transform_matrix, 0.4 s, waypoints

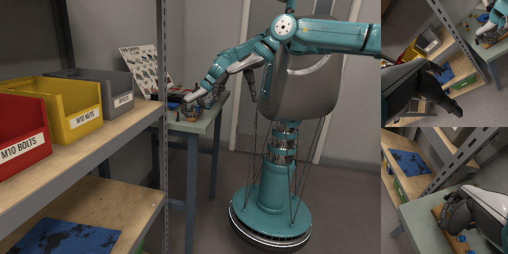R 467 209 863, 0 0 -100, 98 20 0, 0, tips 17 35 106, 19 55 108, 6 44 70. L 319 449 1023, 0 0 -100, -100 0 0, 96, tips 15 12 123, 21 -106 124, 4 -106 125. Base. Camera 403 1172 1210, 7 -92 -37, -100 -8 3
right matrix: -0.200 0.980 0.002 0.467 0.980 0.200 -0.004 0.209 -0.005 0.001 -1.000 0.863; gripper: 0.000; thumb: 0.017 0.035 0.106; index: 0.019 0.055 0.108; middle: 0.006 0.044 0.070
left matrix: 0.004 -1.000 -0.001 0.319 -1.000 -0.004 0.000 0.449 0.000 0.001 -1.000 1.023; gripper: 0.096; thumb: 0.015 0.012 0.123; index: 0.021 -0.106 0.124; middle: 0.004 -0.106 0.125
base: 0.000 0.000 0.000

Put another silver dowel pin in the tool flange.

right matrix: -0.200 0.980 0.002 0.467 0.980 0.200 -0.004 0.209 -0.005 0.001 -1.000 0.867; thumb: 0.017 0.038 0.105; index: 0.019 0.052 0.107; middle: 0.006 0.044 0.069
left matrix: 0.001 -1.000 0.000 0.319 -1.000 -0.001 0.001 0.449 -0.001 0.000 -1.000 1.023
